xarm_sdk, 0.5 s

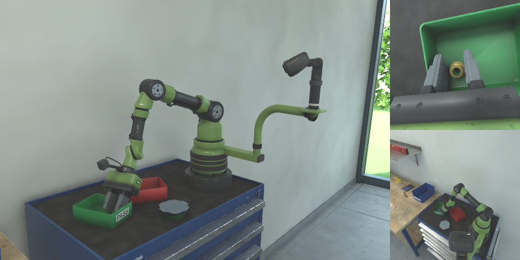R 413 -12 32, 59 21 -78, 33 -94 0, 28. Camera 908 743 451, -73 -65 -21, -67 74 2
arm.set_servo_cartesian([413.1, -11.6, 32.4, -180.0, -39.0, 19.4])
arm.set_gripper_position(250)

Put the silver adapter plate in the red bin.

arm.set_servo_cartesian([412.9, -11.0, 63.3, -180.0, -39.0, 19.7])
arm.set_gripper_position(251)
